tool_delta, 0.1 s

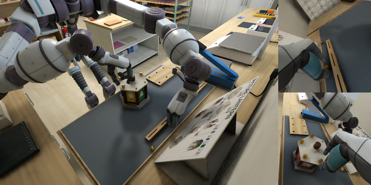R -107 433 581, 3 100 0, 100 -3 9, 16, tips 22 33 154, 23 83 155, 8 54 93. L 126 570 438, -2 100 -2, 60 3 80, 16, tips 22 -33 153, 23 -84 155, 9 -54 93. Base. Camera 610, -4 66 75, 100 7 0

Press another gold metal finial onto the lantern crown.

R484503479500500500500t500500500i500500500m500500500 L500500500500500500501t500501500i500500500m500500500 B500500500
